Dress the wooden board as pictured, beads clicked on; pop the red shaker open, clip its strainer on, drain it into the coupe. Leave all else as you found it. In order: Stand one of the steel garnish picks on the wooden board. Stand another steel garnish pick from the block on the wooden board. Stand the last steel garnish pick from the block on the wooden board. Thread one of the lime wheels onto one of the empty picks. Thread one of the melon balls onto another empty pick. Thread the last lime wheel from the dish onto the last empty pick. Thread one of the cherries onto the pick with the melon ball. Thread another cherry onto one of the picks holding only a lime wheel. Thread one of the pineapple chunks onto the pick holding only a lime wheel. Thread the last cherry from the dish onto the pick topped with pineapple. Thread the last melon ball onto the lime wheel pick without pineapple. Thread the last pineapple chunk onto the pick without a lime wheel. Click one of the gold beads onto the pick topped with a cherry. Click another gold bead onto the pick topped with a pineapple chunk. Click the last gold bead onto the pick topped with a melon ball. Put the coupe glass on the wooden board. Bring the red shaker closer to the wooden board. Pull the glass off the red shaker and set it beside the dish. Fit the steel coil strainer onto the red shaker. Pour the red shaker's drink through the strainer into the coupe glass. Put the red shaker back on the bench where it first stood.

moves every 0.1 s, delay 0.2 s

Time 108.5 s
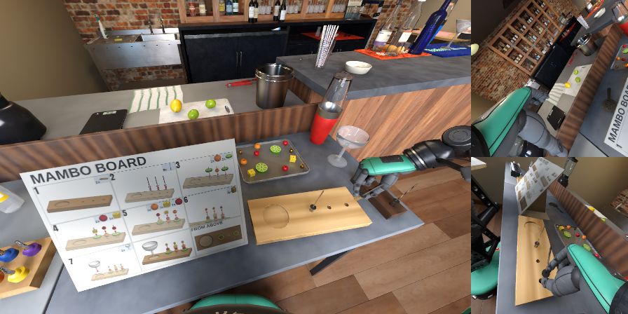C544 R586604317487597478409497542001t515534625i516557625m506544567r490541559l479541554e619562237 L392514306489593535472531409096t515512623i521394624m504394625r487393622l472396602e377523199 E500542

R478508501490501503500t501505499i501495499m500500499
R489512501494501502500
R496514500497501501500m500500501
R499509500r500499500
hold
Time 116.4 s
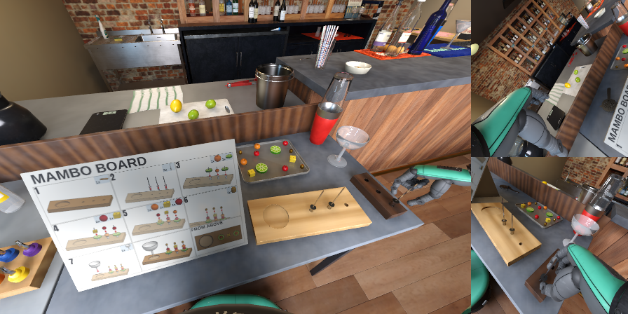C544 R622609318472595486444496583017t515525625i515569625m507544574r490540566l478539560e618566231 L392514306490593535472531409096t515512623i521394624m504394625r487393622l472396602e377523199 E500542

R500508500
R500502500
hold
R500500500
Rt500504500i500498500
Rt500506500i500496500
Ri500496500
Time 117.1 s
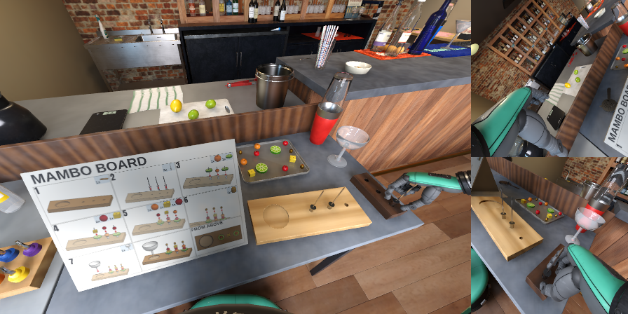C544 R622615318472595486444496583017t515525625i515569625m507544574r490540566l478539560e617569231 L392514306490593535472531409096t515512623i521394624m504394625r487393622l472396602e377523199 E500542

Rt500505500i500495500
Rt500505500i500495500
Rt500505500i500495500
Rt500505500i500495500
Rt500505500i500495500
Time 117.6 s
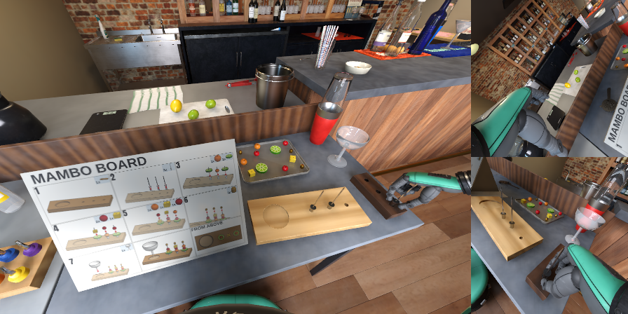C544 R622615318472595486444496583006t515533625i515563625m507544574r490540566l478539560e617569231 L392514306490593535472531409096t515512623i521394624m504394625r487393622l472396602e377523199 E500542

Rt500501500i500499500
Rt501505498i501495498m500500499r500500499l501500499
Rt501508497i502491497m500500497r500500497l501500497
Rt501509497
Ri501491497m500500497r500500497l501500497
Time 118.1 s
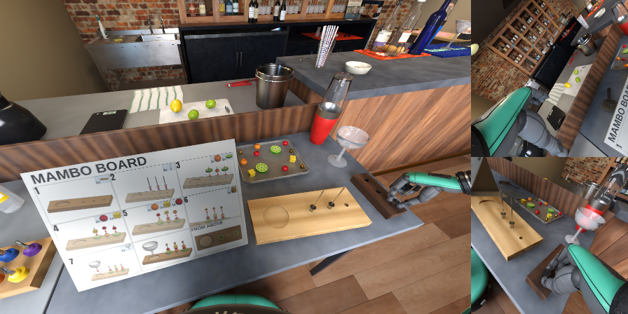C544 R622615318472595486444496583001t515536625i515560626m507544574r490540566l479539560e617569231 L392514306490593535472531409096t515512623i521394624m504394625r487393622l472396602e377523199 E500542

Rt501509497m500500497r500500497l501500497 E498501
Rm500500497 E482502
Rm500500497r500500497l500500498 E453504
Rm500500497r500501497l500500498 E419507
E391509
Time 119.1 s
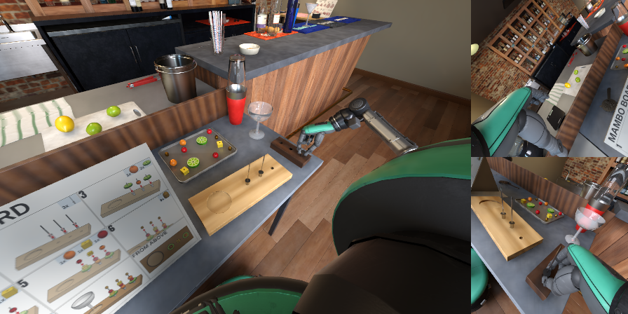C547 R558615370484595474409496542000t515537624i516559625m507544565r490541557l478540552e598568293 L367513241473593525523531408096t515512623i521394624m504394625r487393622l472396602e410522141 E469545

hold
hold
Rr499502499l500501500
hold
hold
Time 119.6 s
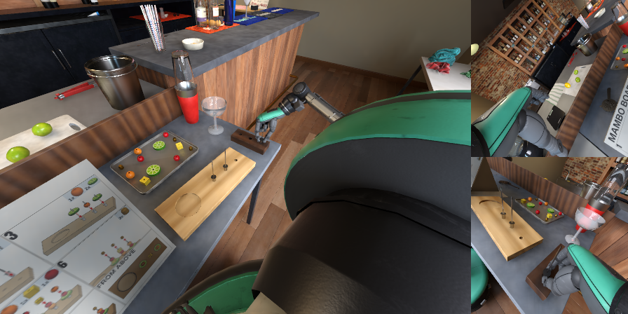C547 R529615380489595471403496523000t515537624i516559625m507545563r490543556l478542551e584568313 L367513215468593519541531414096t515512623i521394624m504394625r487393622l472396602e429522126 E457546

R500491500
R500482500
R499475499
R498474497500499500500i501491497
R493476494500497500500
R486481489500495500500
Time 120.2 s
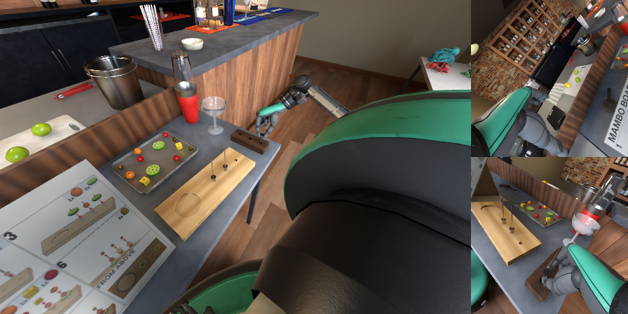C547 R528607380489595471403496523000t515537624i516559625m507545563r489543556l478542551e585566313 L367513215468593519541531414096t515512623i521394624m504394625r487393622l472396602e429522126 E457546

R477488481500491500500e501496502
R469494474499489500500
R464497470499487500500
R463498469500486501500
R467500471500488501500
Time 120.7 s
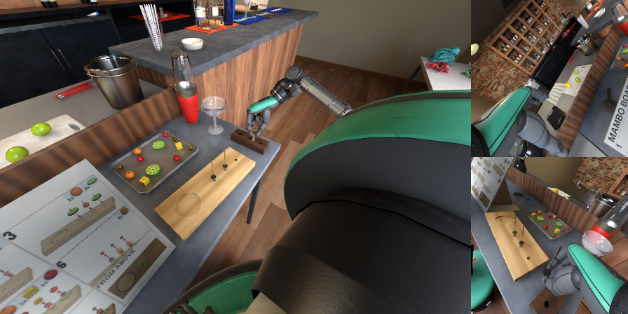C547 R517599370494595470400496509000t515537624i516559625m507545563r489543556l478542551e585563314 L368513215468593519541531414096t515512623i521394624m504394625r487393622l472396602e429522126 E457546

R473503476500491500500
R481511484500493500500
R488520491499495501500
R494522496
R498518499
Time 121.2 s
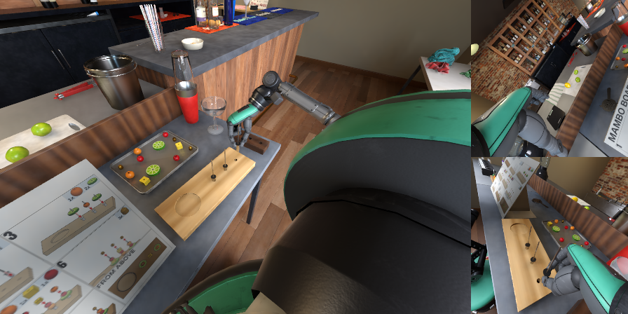C547 R503602358500595470401497490000t515537624i516559625m507545563r489543556l478542551e581566316 L368513215468593519541531414096t515512623i521394624m504394625r487393622l472396602e429522126 E457546

R500510500
R501503500
R501500499501500500500
hold
R500499500
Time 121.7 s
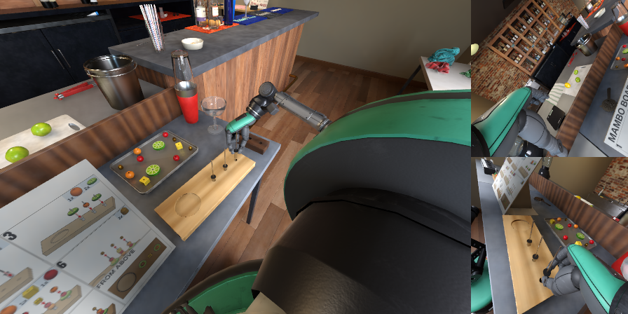C547 R502609358499595469401496489000t515537624i516559625m507545563r489543556l478542551e580569315 L368513215468593519541531414096t515512623i521394624m504394625r487393622l472396602e429522126 E457546

R500500500
R500504499501500501500
R501508498501500502500
R501508499501500502500
R500506500
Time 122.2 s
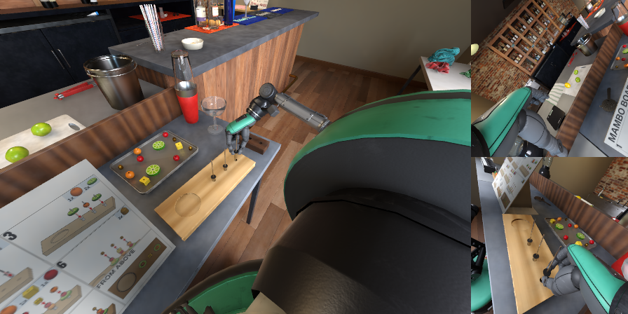C547 R502610357499595470401495489000t515537624i516559625m507545563r489543556l478542551e580569315 L368513215468593519541531414096t515512623i521394624m504394625r487393622l472396602e429522126 E457546

hold
hold
hold
R500500499
hold
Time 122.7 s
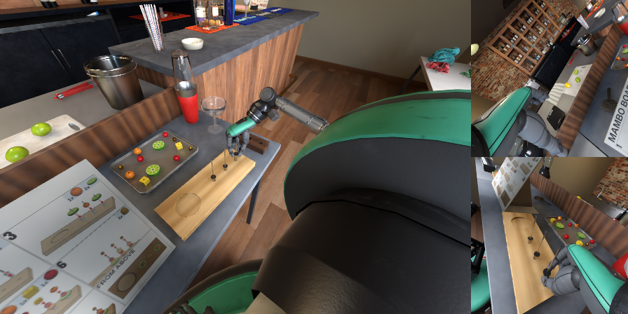C547 R502612357497596471401494489000t515537624i516559625m507545563r489543556l478542551e580570314 L368513215468593519541531414096t515512623i521394624m504394625r487393622l472396602e429522126 E457546

hold
R500500501499500499500
R500500501497500499500
R500501501496500499500
R500502501496500499500
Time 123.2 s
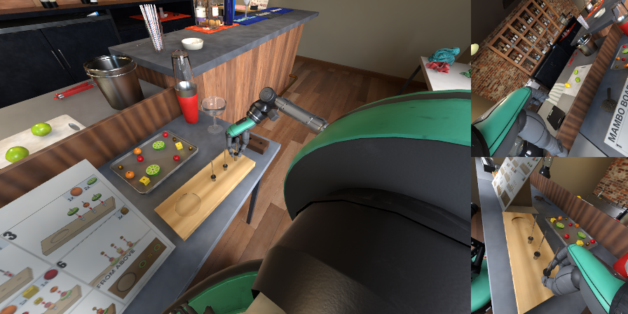C547 R502612357498595470401495489000t515537624i516559625m507545563r489543556l478542551e580570314 L368513215468593519541531414096t515512623i521394624m504394625r487393622l472396602e429522126 E457546

hold
hold
hold
R500502500499500500500
R500505501
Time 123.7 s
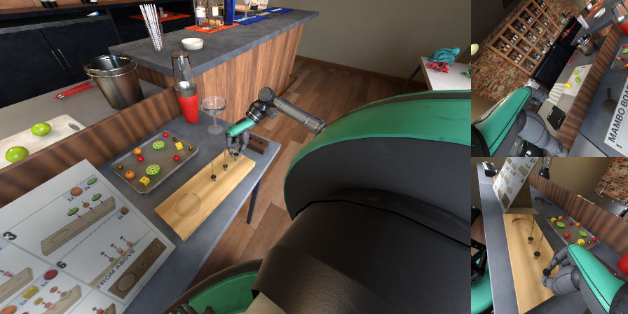C547 R502613357499594466401495489000t515537624i516559625m507545563r489543556l478542551e578571315 L368513215468593519541531414096t515512623i521394624m504394625r487393622l472396602e429522126 E457546

R500507501
R500506500499500500500
R500503500
hold
hold
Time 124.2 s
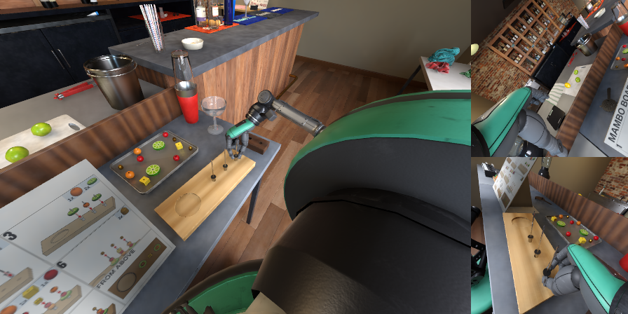C547 R502616357499593464401495489000t515537624i516559625m507545563r489543556l478542551e577572315 L368513215468593519541531414096t515512623i521394624m504394625r487393622l472396602e429522126 E457546

Rt500506498i501493498
R500500500t500502499i500497499
Rt500499500i500501500
Rt500499500
Rt501499500i500502500
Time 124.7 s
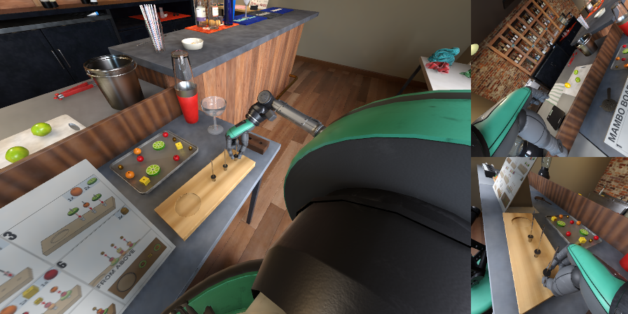C547 R502616357499593464401495489001t515536624i516559625m507545563r489543556l478542551e577572315 L368513215468593519541531414096t515512623i521394624m504394625r487393622l472396602e429522126 E457546

Rt501498500i500502500
Rt500493500i499506500m500500502r500499501l500499501
Rt500491500i500508500m500501504r500499502l500500503
Rt500492500i500506500m500499505r500498506l500499504
Rm499498507r500499504l501498506
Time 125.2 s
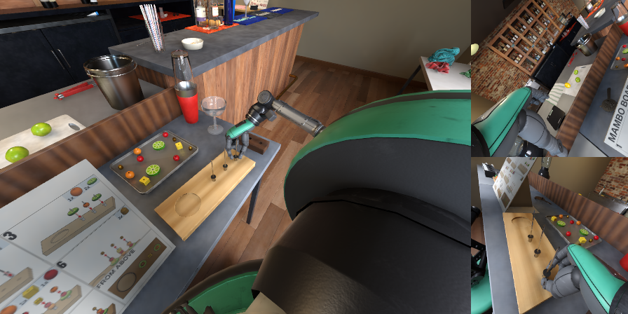C547 R502616357499593464401495489011t515529624i515566625m507546565r490542557l477542552e577572315 L368513215468593519541531414096t515512623i521394624m504394625r487393622l472396602e429522126 E457546

Rt500498500m499498507r500499506l501499503
Rm500500502r500499505l501500502
Rm500500502l501500502
Rm500500502
R500498500m500500502r500500501
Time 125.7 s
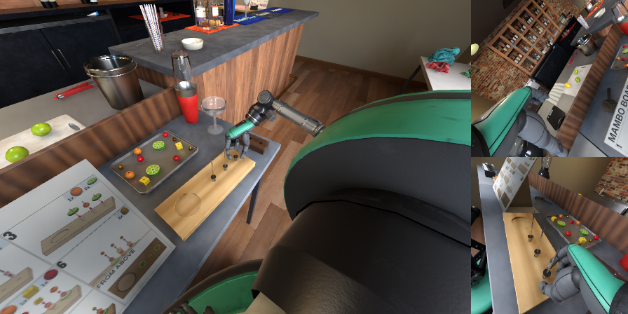C547 R502616357499593464401495489017t515525624i516569625m506544571r490540564l478540557e577572315 L368513215468593519541531414096t515512623i521394624m504394625r487393622l472396602e429522126 E457546

R500490500m500500502l500499501
R500479500
R500468500e506486505
R500460500
R500455500
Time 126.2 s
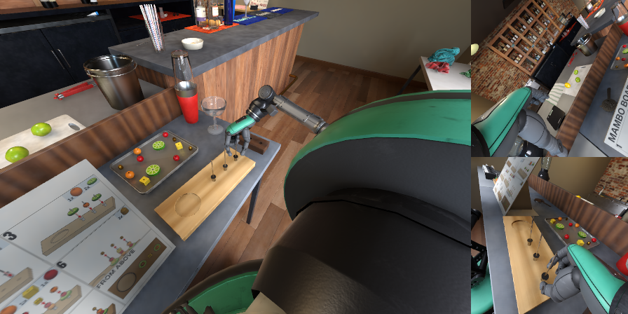C547 R502610357499593464401495489016t515525624i516569625m506543574r490540566l478539559e578570316 L368513215468593519541531414096t515512623i521394624m504394625r487393622l472396602e429522126 E457546

R499456500
R497458500500501499500
R493463501501502499500
R484473504502503499500
R474485507503504499500
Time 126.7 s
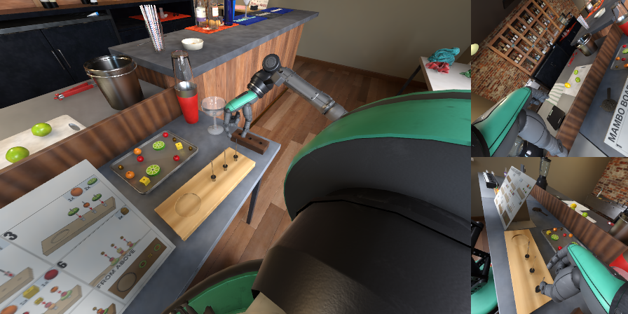C547 R501587358499594465401496490016t515525624i516569625m506543574r490540566l478539559e580563320 L367513215468593519541531414096t515512623i521394624m504394625r487393622l472396602e429522126 E457546

R462497510504506499500
R454506511504507499500
R449510512505507499500
R448512512506508499500
R448512512506509499500
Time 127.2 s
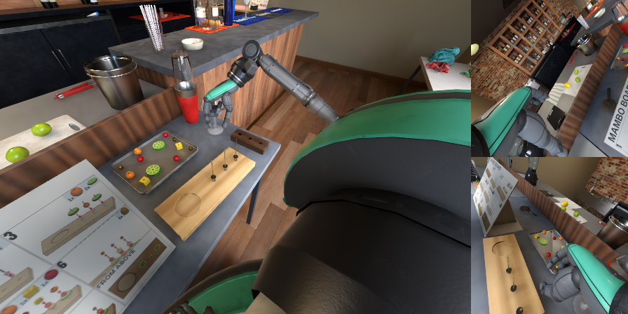C547 R480584363499596471400499500016t515525624i516569625m506543574r490540566l478539559e565564328 L368513215468593519541531414096t515512623i521394624m504394625r487393622l472396602e429522126 E457546

R448513512506508500500
R448513512506508500500
R448513512506508499500
R448513513506508499500
R448514512506508499500
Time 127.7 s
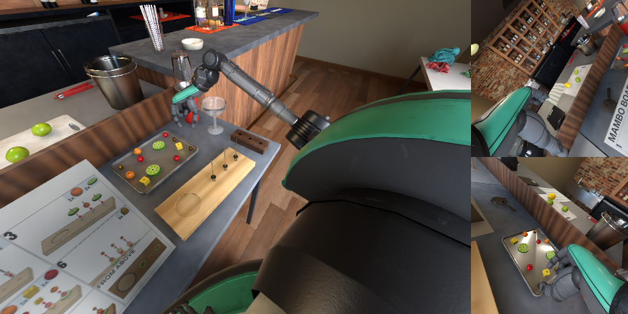C547 R455589370498598480401500513016t515525624i516569625m506543574r490540566l478539559e548567332 L368513215468593519541531414096t515512623i521394624m504394625r487393622l472396602e429522126 E457546

R448515512506508499500
R451518511506508499500
R460524509506507499500
R471528506505505500500
R483527504503503500500
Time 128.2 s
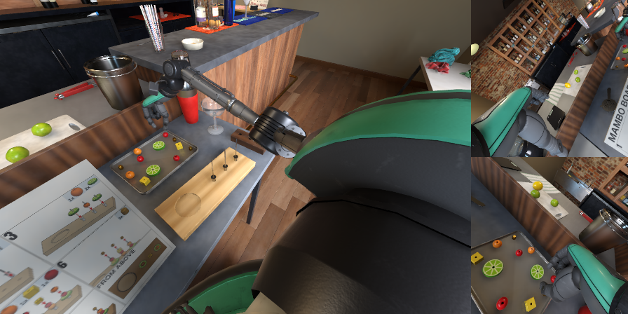C547 R427599377499599490404502528016t515525624i516569625m506543574r490540566l478539559e520565331 L368513215468593519541531414096t515512623i521394624m504394625r487393622l472396602e429522126 E457546

R493522502502502500500
R498513501
R500506499
hold
hold
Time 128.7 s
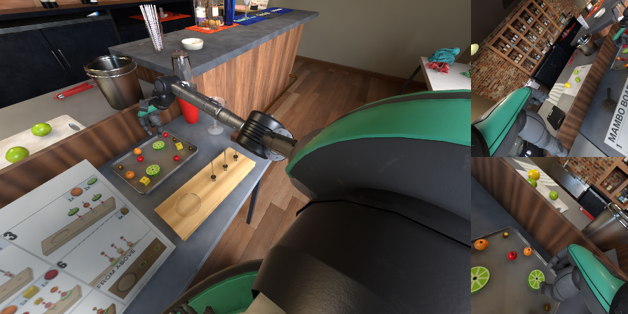C547 R422607379499600493405501531016t515525624i516569625m506543574r490540566l478539559e515566329 L367513215468593519541531414096t515512623i521394624m504394625r487393622l472396602e429522126 E457546

R500504500500499500500t500496500i500503500
R500509500500497500500t500491500i500508500
R500515499500496500500t500487500i500512500
R500519500500495500500
R500519500
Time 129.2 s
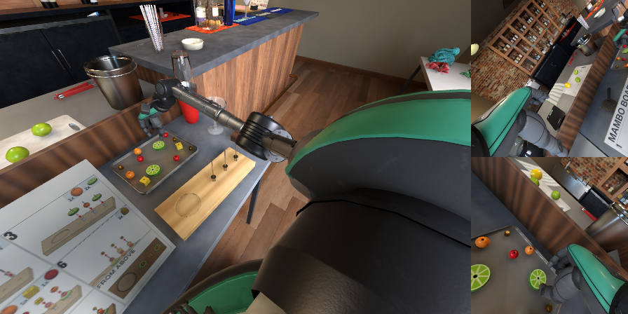C547 R422610378499600493404501528025t515519624i516575626m506543574r490540566l478539559e515567328 L367513215468593519541531414096t515512623i521394624m504394625r487393622l472396602e429522126 E457546

R500517500
R500515499
R500512500
R500509500
R500507500
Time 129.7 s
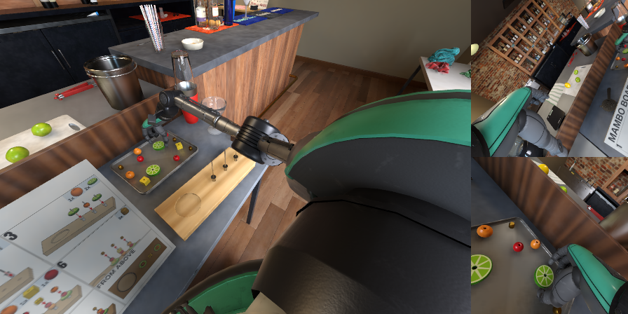C547 R422619378499600493403501525036t515511624i516582625m506543574r490540566l478539559e513568327 L368513215468593519541531414096t515512623i521394624m504394625r487393622l472396602e429522126 E457546

hold
R501504500i499501500
Ri499502500
R501504500
hold
R501502500
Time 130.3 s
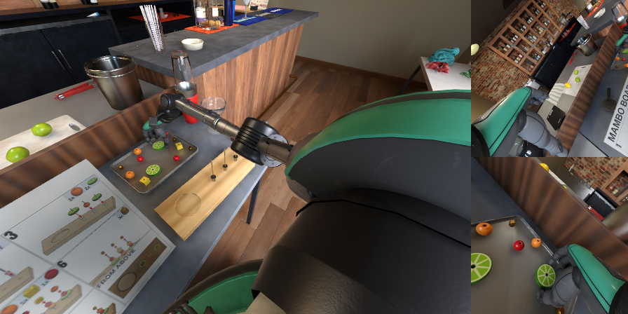C547 R422621379498600493403500525036t515511624i515581625m506543574r490540566l478539559e512569326 L367513215468593519541531414096t515512623i521394624m504394625r487393622l472396602e429522126 E457546

R501501501
Ri500502500
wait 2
R500501500t500505500i500495500
hold
Rt500505500
Rt500504500i500495500
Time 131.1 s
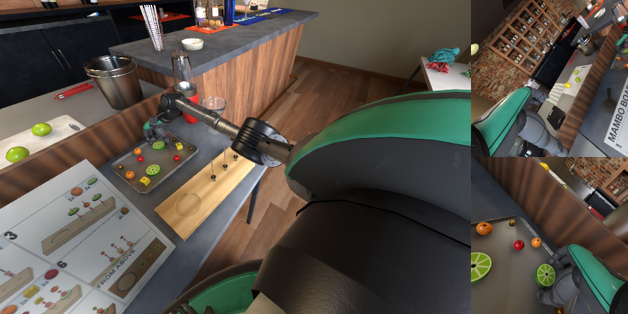C547 R422621379499600493403500525036t515512624i515582625m506543574r490540566l478539559e512569326 L367513215468593519541531414096t515512623i521394624m504394625r487393622l472396602e429522126 E457546

Rt500503500i500495500
Rt500503500i500495500
Rt500504500i501500500
Rt500503500i501496500m500500499
Rt500507499i501492499m500500497r500500498l501500498
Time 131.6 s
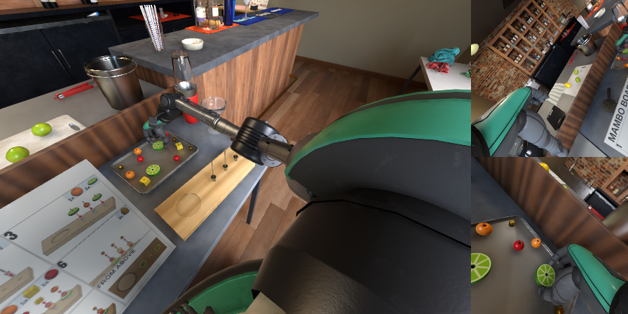C547 R422621379499600493403500525027t515518624i515578625m506543574r490540566l478539559e512569326 L367513215468593519541531414096t515512623i521394624m504394625r487393622l472396602e429522126 E457546

Rt500508499i501489499r500500497
Rm500500497l501501497
Rt501509499i501489499m500500497r500500497
Rt501510498m500500497r500500497l501500498
Ri501489498m500500497l500500498
Rm500500497r500500497l500500498
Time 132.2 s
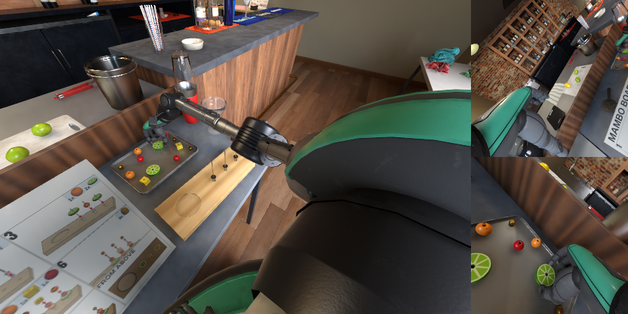C547 R422621379499600493403500525026t515519624i515576625m506544570r490540562l479540556e512569326 L367513215468593519541531414096t515512623i521394624m504394625r487393622l472396602e429522126 E457546

R501496500
R501488500t500510498i501488498m500500497r500501497l500501498
R501477500
R502470498500499500500
R508466494500498500500t501511499i501489499m500501498r500501498l500501498
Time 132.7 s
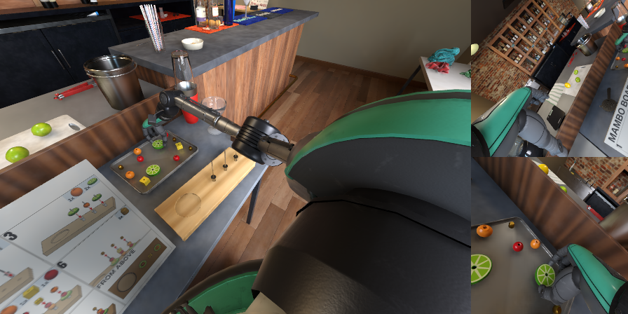C547 R422616378499600493403501525026t516519624i515575625m506544565r490541558l478541553e513568327 L368513215468593519541531414096t515512623i521394624m504394625r487393622l472396602e429522126 E457546

R517465488500496500500t500507499i500494499e525499509
R527468482499494500500t500505500i500496500r500501499e535502509
R535472476499493500500t499497502i499502502m500499511r500499510l501497508
R541477471499492500500t499498502i499502502
R542478469499491499500t499500501i499500501
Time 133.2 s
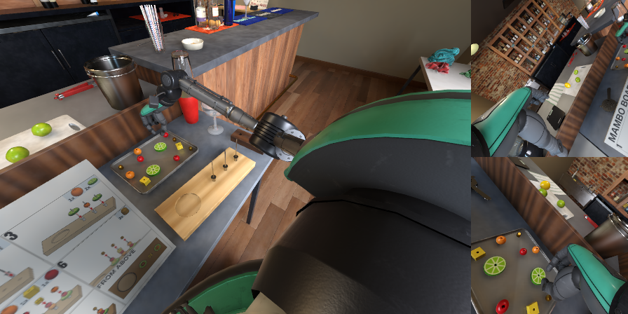C547 R431600372499600494402500518006t516532623i516562624m506544563r490541557l478542551e524568330 L367513215469593519541531414096t515512623i521394624m504394625r487393622l472396602e429522126 E457546

R542479469499491499500t500505500i500496500
R542479470499491499500t500505500i500495500
R543480470499491499500t500504500i500495500
R542479470499491500500t500504500i501495500
R542479469499491500500t500504500i501495500
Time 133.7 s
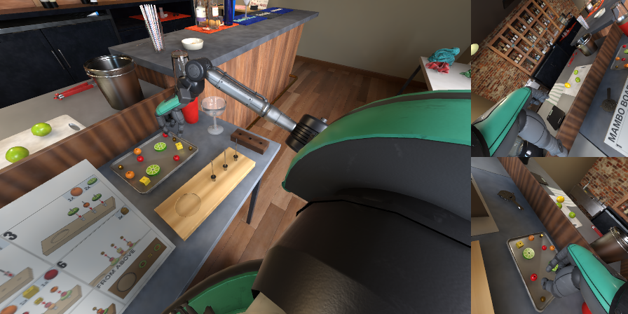C547 R453589356500600494400500503004t515533624i515561625m506543574r490540566l479539559e548569330 L367513215469593519541531414096t515512623i521394624m504394625r487393622l472396602e429522126 E457546

R542479469498491499500t500504500i501495500
R541482471498492499500t500504500i500495500
R538487474499493499500t500504500i500495500e542473489
R531496478499493499500t500504500
R522508483499494499500t500502499i501496499
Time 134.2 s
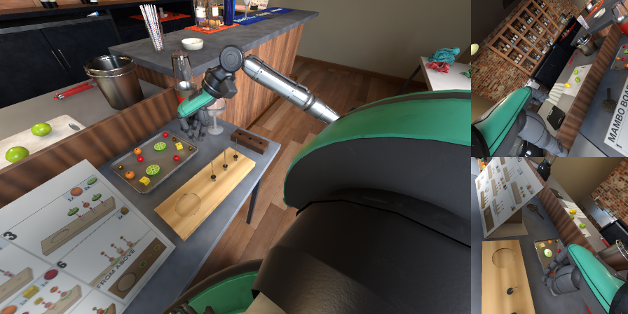C547 R474579340501600494401500489000t515539624i516554626m506543574r490540566l479539559e571561326 L367513215469593519541531414096t515512623i521394624m504394625r487393622l472396602e429522126 E457546

R514517489499496500500t501508497i502491497m500500498r500500498l500501499
R507520495t501512496i502487495m500500497r500500497l501500497
R503516499m500500497r500500497l501500497
Rm500500497r500500497l501500497
R500502500m500500497r500500497l501500497
